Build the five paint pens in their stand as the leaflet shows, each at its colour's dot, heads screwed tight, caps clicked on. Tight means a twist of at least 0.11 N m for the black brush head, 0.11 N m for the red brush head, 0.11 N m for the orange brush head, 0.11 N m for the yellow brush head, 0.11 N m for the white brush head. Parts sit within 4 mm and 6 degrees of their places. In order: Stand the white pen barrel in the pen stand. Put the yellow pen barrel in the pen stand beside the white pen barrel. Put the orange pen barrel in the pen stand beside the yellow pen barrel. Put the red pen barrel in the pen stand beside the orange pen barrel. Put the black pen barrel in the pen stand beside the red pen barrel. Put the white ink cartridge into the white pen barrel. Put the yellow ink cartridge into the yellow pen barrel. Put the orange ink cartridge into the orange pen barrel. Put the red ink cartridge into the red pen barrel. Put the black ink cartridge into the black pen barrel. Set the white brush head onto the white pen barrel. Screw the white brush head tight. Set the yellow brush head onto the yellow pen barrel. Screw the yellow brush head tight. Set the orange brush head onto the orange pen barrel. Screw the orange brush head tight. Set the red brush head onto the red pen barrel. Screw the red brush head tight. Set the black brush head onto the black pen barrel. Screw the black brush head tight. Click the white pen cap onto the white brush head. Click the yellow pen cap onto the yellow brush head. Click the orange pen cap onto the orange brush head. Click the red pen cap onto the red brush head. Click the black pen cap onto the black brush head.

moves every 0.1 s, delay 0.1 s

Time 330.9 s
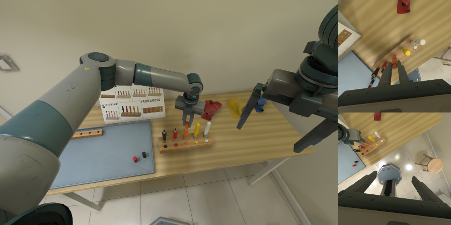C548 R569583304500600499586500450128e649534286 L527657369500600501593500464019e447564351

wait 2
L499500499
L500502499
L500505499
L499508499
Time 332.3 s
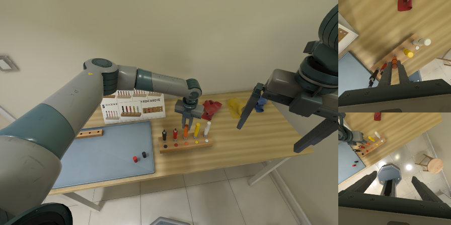C548 R569583304500600500586500450128e649534287 L527663370500600501593500464019e449569351

L498506499
L498502499
L498498499
L499495498
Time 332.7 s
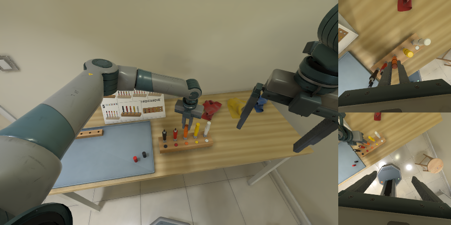C548 R569583305500600499586500450128e649534287 L527663370500600501593500464019e448569351

hold
L499495498
hold
hold
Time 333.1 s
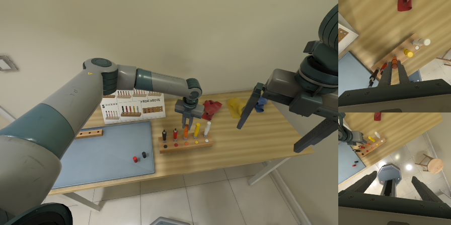C548 R569583304500600499586500450128e649534286 L527662369500600501593500464019e448568350

hold
hold
L499502499
L499505499
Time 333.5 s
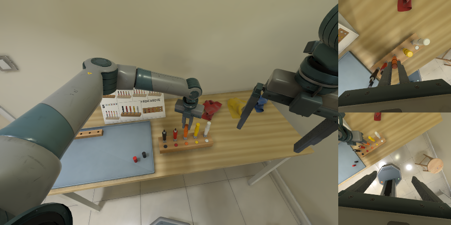C548 R569583304500600499586500450128e649534286 L527663369500600501593500464019e448568350

L499505499
L499503499500500500520
hold
hold
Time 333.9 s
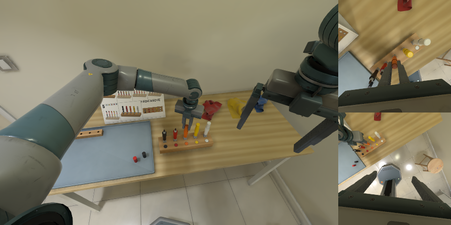C548 R569583304500600500586500450128e649534286 L527663369500600501593500464019e449569350

hold
hold
hold
hold
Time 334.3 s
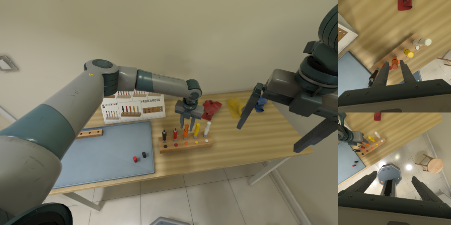C548 R569583304500600499586500450128e649534286 L527664369500600500593500464039e449569350

hold
hold
L499485499e501490502
L499471499e498482503
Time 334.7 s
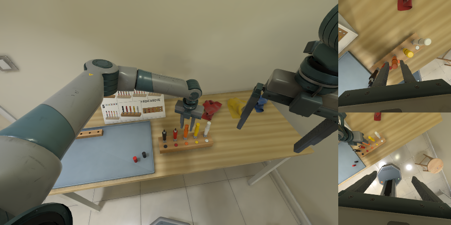C548 R569583304500600500586500450128e649534286 L527663369500600500593500464039e449568350

L493457497e490474504
L484454493e482471504
L467466485
L451484478
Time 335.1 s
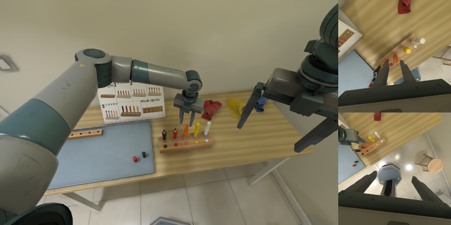C548 R569582304500600500586500450128e649533286 L524649367500600501593500464039e442558351

L437505473
L430520470
L427530469
L428536468e439516483
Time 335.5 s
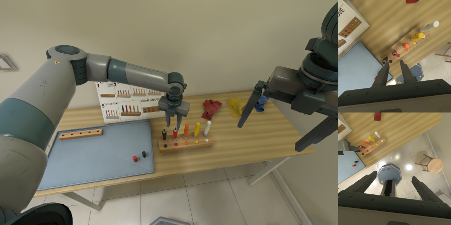C548 R569581304500600500586500450128e649533286 L504653359501600501593500464039e423559349

L427540469
L428541469
L428545467
L430547466
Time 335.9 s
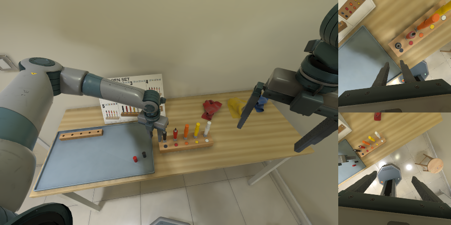C548 R569582304500600499586500450128e649533286 L481667349500600501593500464039e403566341

L435547467
L441545470
L453540476
L467533482
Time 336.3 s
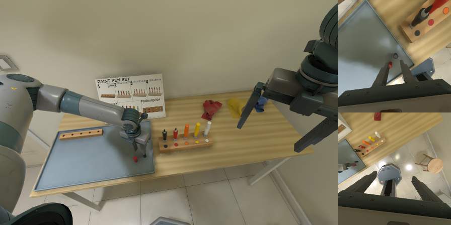C548 R569582304500600499586500450128e650533286 L462682340500600500593500464039e388573331

L481522489
hold
hold
hold
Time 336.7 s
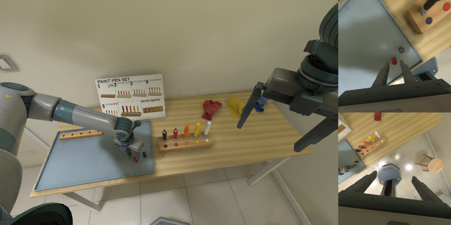C548 R569582305500600499586500450128e650533286 L457687337500600500593500464039e385576329

hold
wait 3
L502499499
hold
hold
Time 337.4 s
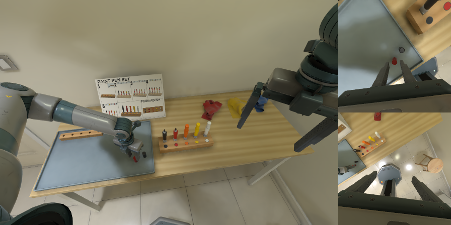C548 R569582304500600499586500450128e650533286 L457687337500600500593500464039e385576329

hold
hold
L501507500
L501515500
L501520501
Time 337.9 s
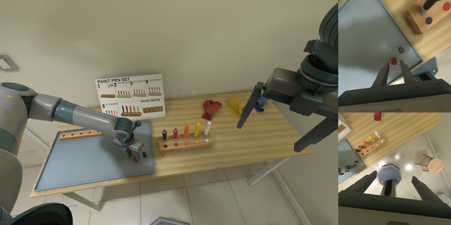C548 R569582304500600499586500450128e650533286 L458688338500600500593500464039e386577329

L500520501
hold
L500507500
L500502499
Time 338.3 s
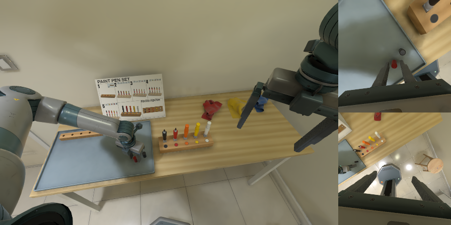C548 R569582304500600499586500450128e650533286 L458694338500600500593500464039e387580329

hold
hold
L500499499500500500460
hold
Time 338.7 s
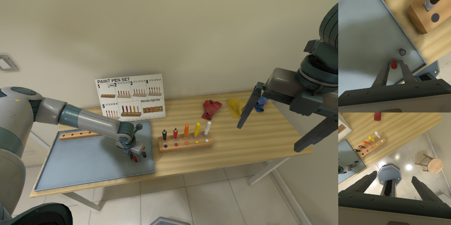C548 R569582304500600499586500450128e650533286 L458695338500600500593500464037e387580329

hold
hold
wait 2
L500486500
L501471501e496482503
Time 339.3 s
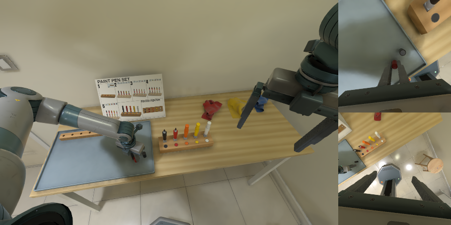C548 R569582304500600499586500450128e650533286 L458694338500600500593500464019e387580329

L506449503e494470505
L513434505e499463509
L527429511e512462517
L541432518
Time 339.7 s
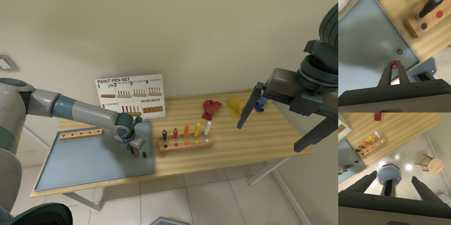C548 R569582304500600499586500450128e650533286 L461676340501600501593500464019e386570331

L555439525
L564446530
L571456535
L574464538
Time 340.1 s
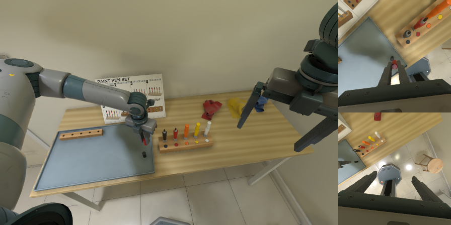C548 R569582305500600499586500450128e649533286 L480659350500600500593500464019e401561341

L575471539
L573476537
L566486532e568497517
L555499526e557504511
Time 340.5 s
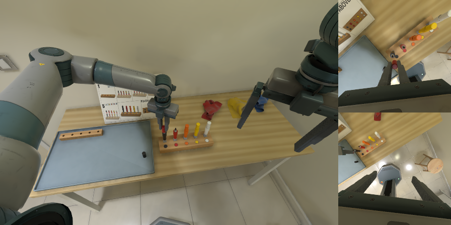C548 R569582304500600499586500450128e649533286 L503651362500600500593500464019e423558349

L536512516e540510506
L520521509e524515502
L507518503
hold
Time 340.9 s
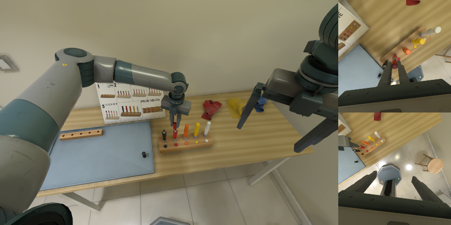C548 R569583304500600499586500450128e649533286 L512656367500600500593500464019e433561350

hold
hold
hold
hold
hold
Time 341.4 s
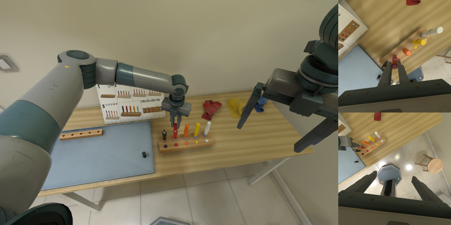C548 R569583304500600499586500450128e649533286 L512657367500600500593500464019e433562350

hold
L498500499
hold
hold
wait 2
